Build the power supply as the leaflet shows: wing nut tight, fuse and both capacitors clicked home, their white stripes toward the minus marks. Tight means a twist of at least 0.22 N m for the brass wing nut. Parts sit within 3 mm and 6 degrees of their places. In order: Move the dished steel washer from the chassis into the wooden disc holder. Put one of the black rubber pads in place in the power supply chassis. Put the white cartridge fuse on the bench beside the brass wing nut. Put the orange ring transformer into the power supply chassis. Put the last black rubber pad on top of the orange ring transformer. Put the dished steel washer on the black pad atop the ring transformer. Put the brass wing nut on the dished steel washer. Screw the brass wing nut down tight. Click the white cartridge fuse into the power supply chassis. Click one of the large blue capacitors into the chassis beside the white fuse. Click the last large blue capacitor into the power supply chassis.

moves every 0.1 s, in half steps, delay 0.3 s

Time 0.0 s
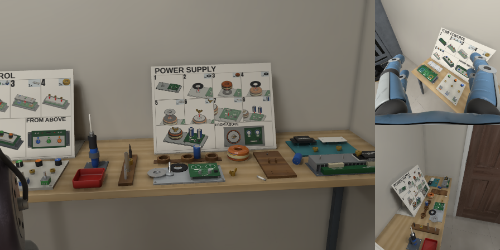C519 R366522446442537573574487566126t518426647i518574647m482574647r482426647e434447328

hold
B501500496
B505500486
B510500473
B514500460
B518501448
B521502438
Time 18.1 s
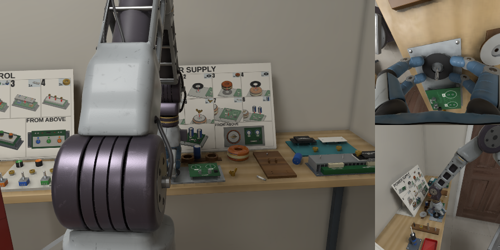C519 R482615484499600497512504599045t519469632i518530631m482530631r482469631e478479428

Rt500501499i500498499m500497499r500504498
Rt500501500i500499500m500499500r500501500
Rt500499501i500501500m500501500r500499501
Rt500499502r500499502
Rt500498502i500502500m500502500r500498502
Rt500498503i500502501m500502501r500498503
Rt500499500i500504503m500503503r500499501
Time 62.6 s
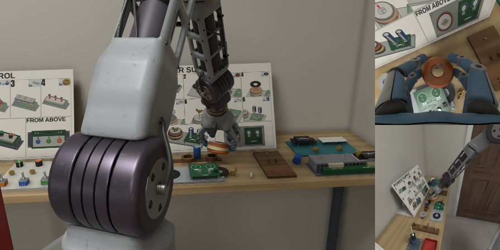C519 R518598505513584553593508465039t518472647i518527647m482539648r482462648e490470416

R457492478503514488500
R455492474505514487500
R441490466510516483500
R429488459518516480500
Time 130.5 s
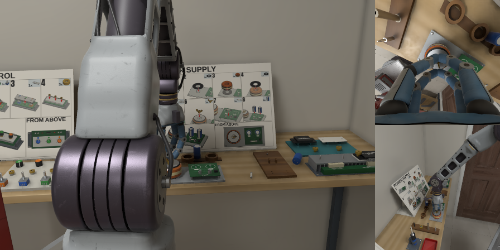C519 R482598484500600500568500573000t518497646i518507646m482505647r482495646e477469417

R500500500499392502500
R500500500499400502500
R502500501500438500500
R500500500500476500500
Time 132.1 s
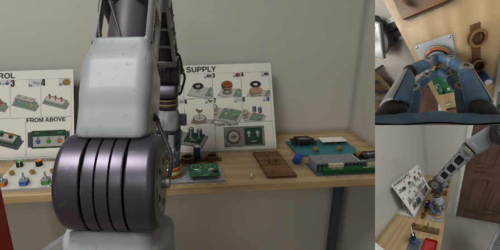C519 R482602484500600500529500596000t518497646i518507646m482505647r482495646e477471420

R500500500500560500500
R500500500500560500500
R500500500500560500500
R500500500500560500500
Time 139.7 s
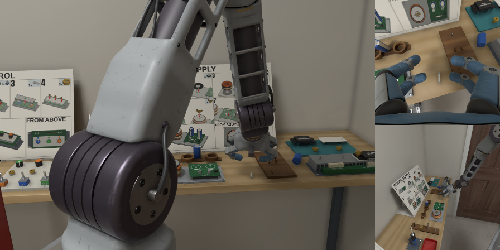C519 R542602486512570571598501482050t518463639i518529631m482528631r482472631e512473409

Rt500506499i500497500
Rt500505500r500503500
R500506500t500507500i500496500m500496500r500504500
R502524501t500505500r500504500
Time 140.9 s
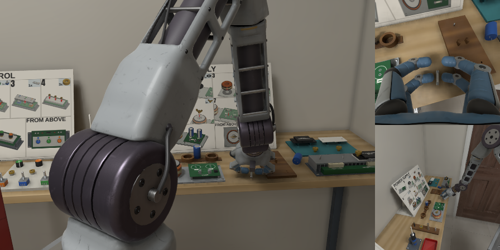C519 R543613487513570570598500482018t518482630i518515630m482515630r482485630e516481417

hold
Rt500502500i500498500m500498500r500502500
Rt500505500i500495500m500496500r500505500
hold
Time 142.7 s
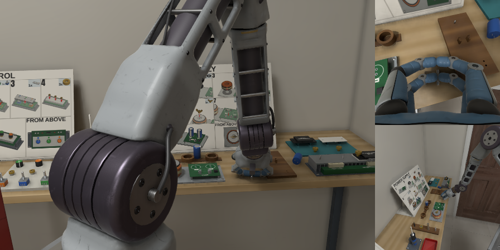C519 R543614487513570570598500482000t518493629i518505629m482509631r482492631e517481417

R497482501500504500500
R489474498503514499500
R480472498506526501500
R471478495506536501500
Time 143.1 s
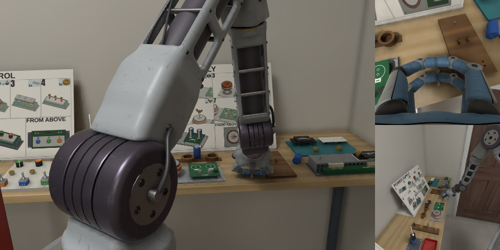C519 R543612487513570570598500481000t518494629i518504629m482509631r482492631e515480416

R465484493505542499500
R461490491503542495500
R461490491501542494500
R458492492501542491500
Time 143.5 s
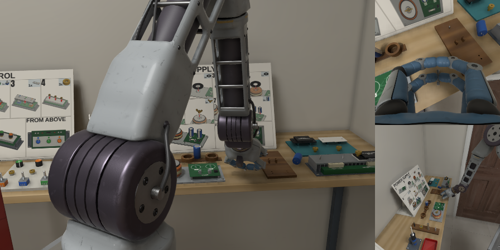C519 R537607486530567568591502458000t518494629i518504629m482509631r482492631e505475417

R458494492501542491500
R460494493499542490500
R462492494498544492500
R460494493499548495500
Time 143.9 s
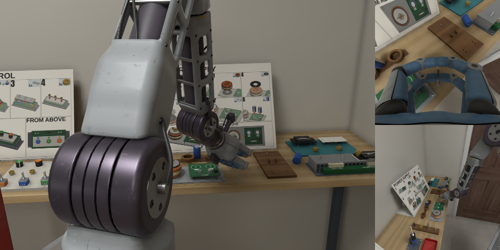C519 R529605484552565556574499432000t518494629i518504629m482509631r482492631e489474422

R462494494501550498500
R463494497501550503500
R465494496501552505500
R468498495501550510500
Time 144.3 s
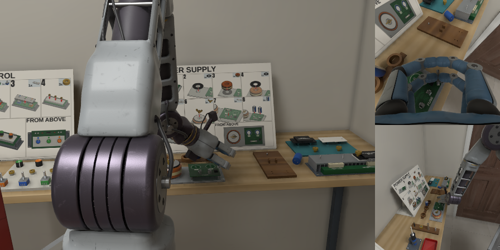C519 R522604482568563538551496414000t518494629i518504629m482509631r482492631e478476425

R472502496500544512500
R480510498501532510500
R487516499500520507500
R494512499
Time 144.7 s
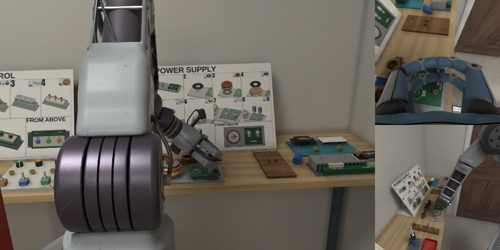C519 R514603480573567510514500401000t518494629i518504629m482509631r482492631e469479428

R498504499499502502500
hold
hold
hold
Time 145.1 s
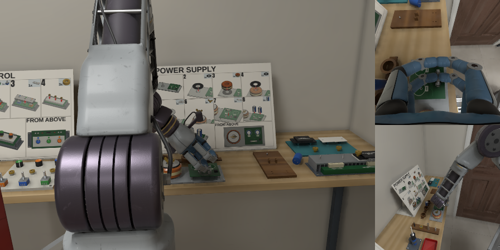C519 R512605479571570503505500400000t518494629i518504629m482509631r482492631e469480430

R499504502500498500500
R496508502
R496510502
R499510502
R500510500
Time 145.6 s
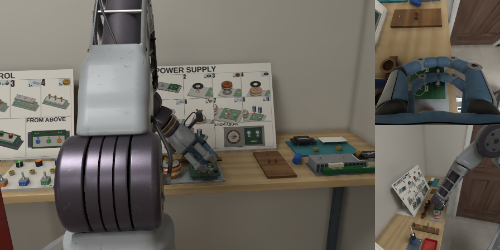C519 R512606480571570504505500400000t518494629i518504629m482509631r482492631e469481430

R500510500m500478484
R500510500
R500512500
R502514501
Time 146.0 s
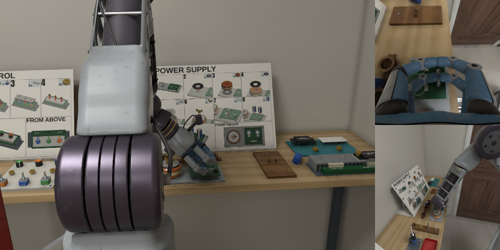C519 R511608480571570504506500400000t518494629i518504629m482510631r482493630e468482431

R502514501
R500516500
R500518500r500521485
hold
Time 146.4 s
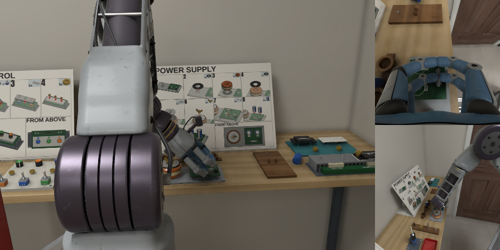C519 R511609480571570504506500400000t518494629i518504629m482510631r482493630e468483432

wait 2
R501508498
R501502498
R500500500
hold
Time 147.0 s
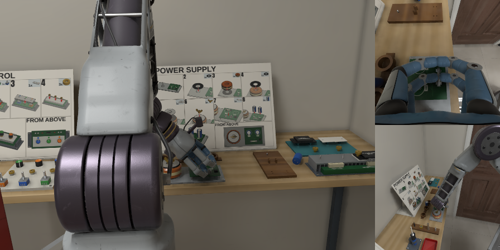C519 R511609480571570504506500400000t518494629i518504629m482510630r482493630e469483432

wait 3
Rt500509493i500484488m500480486r500519486
R502504501t500502497i500494495m500489493r500509493
Rt500493501i500507500m500501498r500496499
Rt500491502i500511502m500505500r500491501
R500498500m500506500r500490501
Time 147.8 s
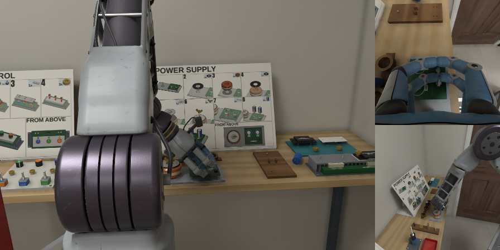C519 R511609480571570504506500400000t518494629i518504629m482510631r482493630e468483432

R500492500m500506502
R500480500m500503501r500498501
R500472500m500500501
R500464500i500501500m500499500r500501500
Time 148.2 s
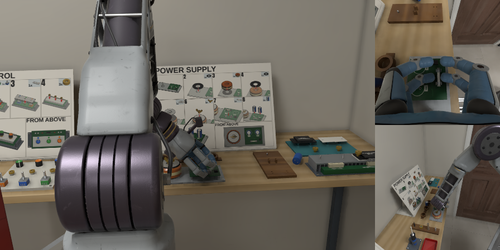C519 R511609480571570504506500400013t518485631i518514630m482515630r482484630e468483432

R500464500
R500476500
hold
hold
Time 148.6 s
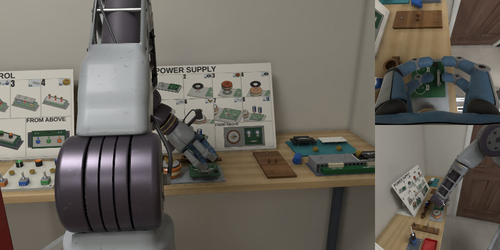C519 R511602480571570504506500400015t518485631i518515631m482516631r482484631e469478428

hold
Rt500498502i500502502m500502502r500498502
Rt500487510i500514511m500514511r500486511
Rt500467517i500536518m500535518r500465518
Rt501454514i500548514m500547514r500452514
Rt501460505i500542504m500542504r500458504
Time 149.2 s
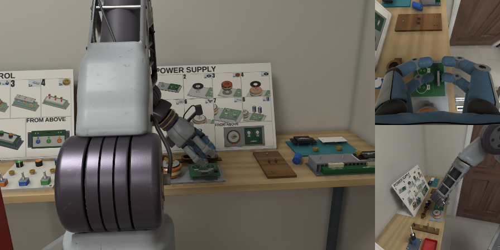C519 R512601480571570504506500400018t518483632i518517632m482517632r482483632e469478427

Rt500476499i500526498m500526498r500474498
Rt500488498
hold
hold
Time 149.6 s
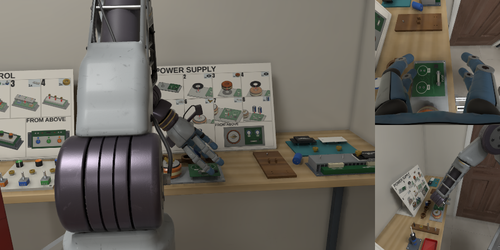C519 R512601480571570504506500400116t519434648i518567648m482566649r482433648e469478427

R532496509500506500500t500502500i500499500m500499500r500501500
R566494522500512500500t500509500i500495500m500496500r500505500
R591494530500518500500t500512500i500492500m500493500r500508500
R600492535500520500500t500510500i500490500m500491500r500509500
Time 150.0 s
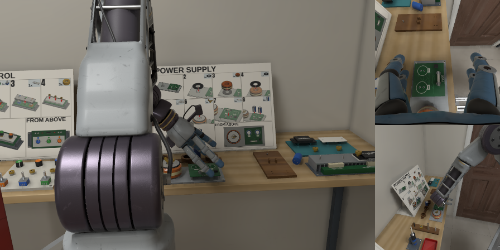C519 R512601480571570504505500400126t518426647i518574647m482574647r482426647e470478427

R608492537500522500500t500507500i500490500m500490500r500510500
R608492537501522498500t500505500i500490500m500490500r500510500
R608492537501522498500t500504499i500490499m500490499r500511499
R608492537501522498500t500504499i500489499m500490499r500511499
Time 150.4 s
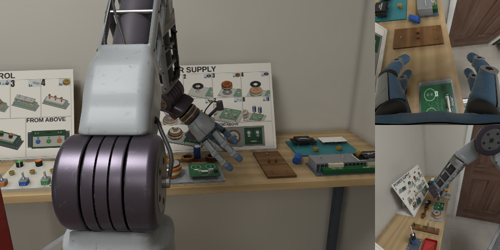C519 R532599487571570494491500400109t518439647i518564647m482564647r482436647e482483432

R609492535501522498500t500505500i500489500m500490500r500511500
R608492537499520497500t500507500i500489500m500490500r500511500
R605492535498520499500t500508500i500494500m500490500r500506500
R597496533500518500500t500508500i500495500m500495500r500505500
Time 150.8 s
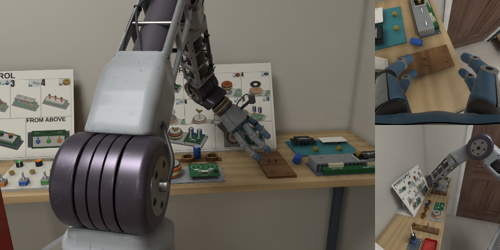C519 R556597494569570482474500403090t518445646i518551646m482552647r482450646e496494437

R576506525501514498500t500508500i500496500m500496500r500503500
R550516517501510498500t500499500i500494500m500494500r500506500
R525514509t500509499i500480497m500480497r500520497
Rt500502500i500499500m500499500r500501500
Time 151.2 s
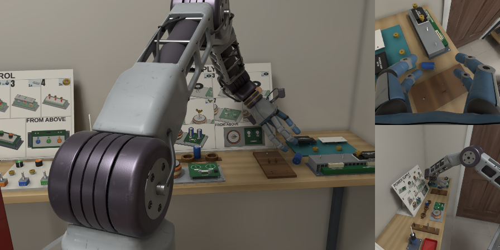C519 R578596501566570471460499408072t518455647i518543646m482542647r482458646e507509442

Rt500503500i500505500m500505500
R500500500i500510501r500490501
R500502500t500503500i500502500m500502500r500498500
R501518503501502498500r500501500
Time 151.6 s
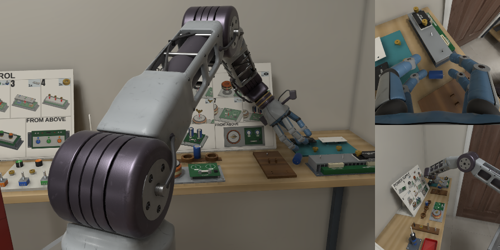C519 R582598502565570469457500410056t518460646i518533646m482533646r482467646e509513444

R502536504
R502544504500502500500
R502540501500502500500m500499500
R502534501
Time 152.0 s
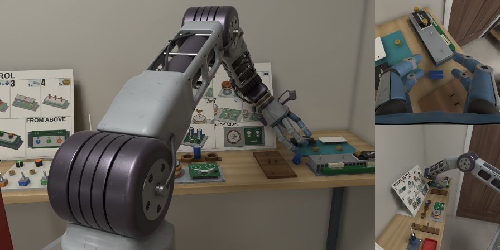C519 R583601503565569469457500410060t518462646i518538646m482538646r482462646e509516445

R500524500
R500514500
hold
hold
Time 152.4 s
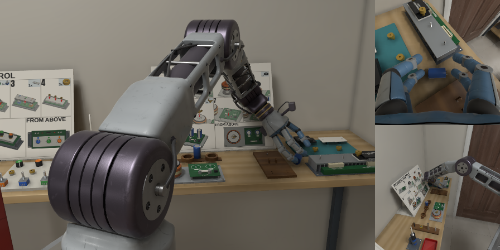C519 R583609503565569468456500410059t518463646i518538646m482537646r482463646e510521446

hold
Ri500499501m500491501r500509501
hold
Rm500491501r500509501
Rm500490500r500510500
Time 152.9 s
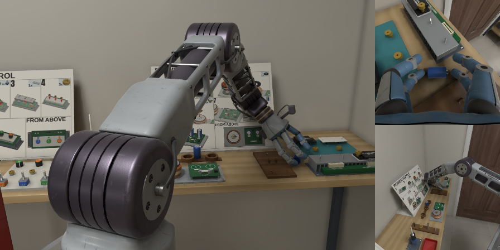C519 R583610503565569468456500410059t518463646i518538646m482536647r482464647e510521446

Rm500490499r500510499
Rm500489499r500511499
hold
hold
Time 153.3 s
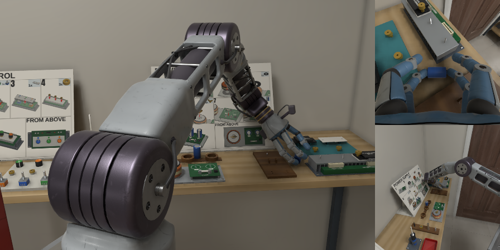C519 R583610503565569469456500410058t518463646i518537647m482528648r482472648e510521446

hold
R500498500
R500494500
R500486500
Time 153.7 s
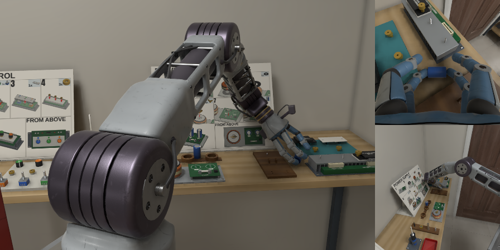C519 R583610503565569469456501410058t518463646i518537647m482527649r482472649e510521446

R500480500
R498474499500494500500
R496468500497486501500
R489470498494470503500
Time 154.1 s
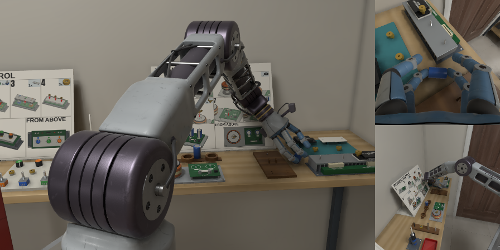C519 R583607503565569469456500410058t518463646i518537647m482526649r482474649e510520446

R484480495488454505500
R477488492487444506500
R473498491487444506500
R472498493489444507500
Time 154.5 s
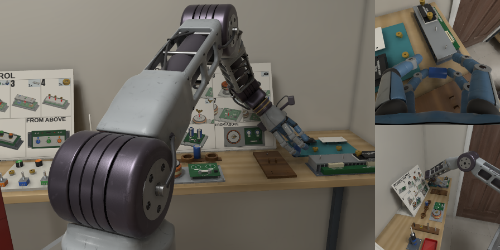C519 R581601503569569480476495403058t518463646i518537647m482526649r482474649e507508442

R472502493488444509500
R473500491490444510500
R473502491491444511500
R473500491491444511500
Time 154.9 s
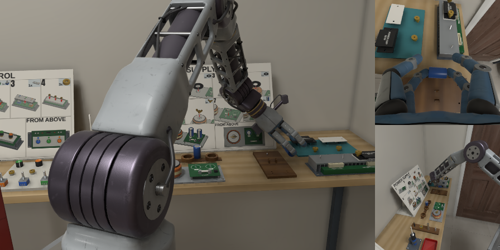C519 R575601502570572503519486403058t518463646i518537647m482526649r482474649e505494435

R472500493493444512500
R472500493496444511500
R470500492497442512500
R470502492497442512500
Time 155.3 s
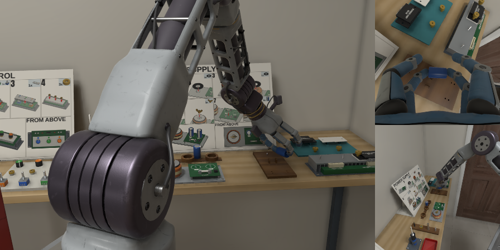C519 R568602501558577525558483420058t518463646i518537647m482526649r482474649e505484427

R472502493498444511500
R476502493498448511500
R479502493500454512500
R478502494501454510500
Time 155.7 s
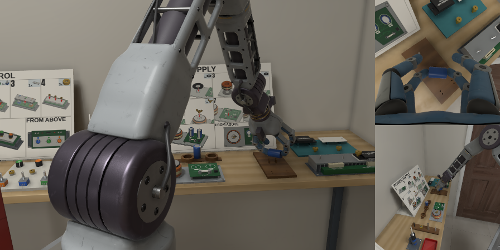C519 R561602500537582544587486452058t518463646i518537647m482526649r482474649e508479419

R475502495504448509500
R472502496504444509500
R472502496504444509500
R472502496506442510500
